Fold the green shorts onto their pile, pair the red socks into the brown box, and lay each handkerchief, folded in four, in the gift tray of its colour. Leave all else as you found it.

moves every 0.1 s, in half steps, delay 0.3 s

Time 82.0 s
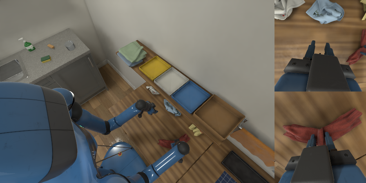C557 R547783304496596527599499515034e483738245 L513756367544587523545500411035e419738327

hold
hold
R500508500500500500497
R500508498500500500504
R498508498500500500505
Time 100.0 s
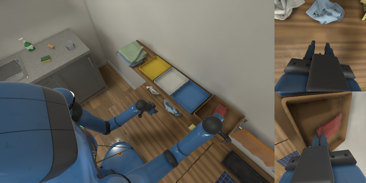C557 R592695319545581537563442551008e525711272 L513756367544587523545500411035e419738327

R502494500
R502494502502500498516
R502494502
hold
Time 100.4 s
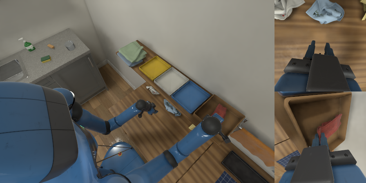C557 R592695319546581537563441551008e525712272 L513756367544587523545500411035e419738327

R502496500
hold
hold
R498500500
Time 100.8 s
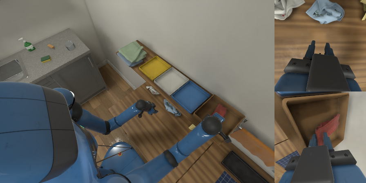C557 R592694319547580538562440550024e525711272 L513756367544587523545500411035e419738327

R498496500500500498500
R496490497503500496500
R493484495504500497500
R491478493505500495500
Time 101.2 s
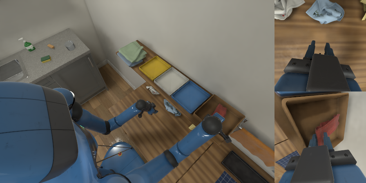C557 R592694319547580538562440550024e525711272 L513756367544587523545500411035e419738327

R491476491505500493500
R491474491505500493500
R489472491507500493500
R489472492509502493500
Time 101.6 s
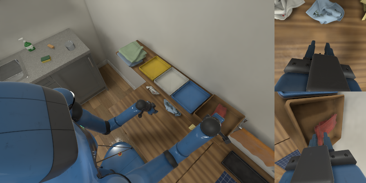C557 R591690318550577540560436548024e525712271 L513756367544587523545500411035e419738327

R489474492511504493500
R487474492513504492500
R487476490513502492500
R487476490511504493500
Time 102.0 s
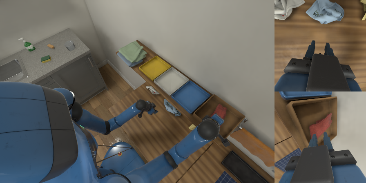C557 R589684316555571544557430543024e525712271 L513756367544587523545500411035e419738327

R489476491511504493500
R489478492511502493506
R491484493507502495500
R495490493504502497500
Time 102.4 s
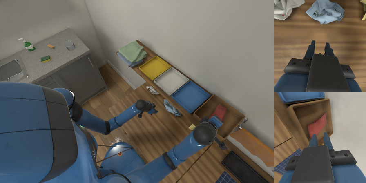C557 R586678314560564549554423535024e523714269 L513756367544587523545500411035e419738327

R498494498
hold
hold
hold
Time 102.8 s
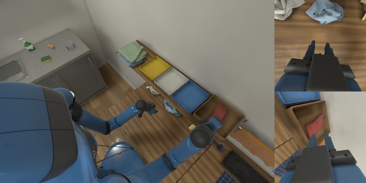C557 R584676313563559551551420530030e523715268 L513756367544587523545500411035e419738327

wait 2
B500500495
B500500482
B501500465
R501500496 B501500451
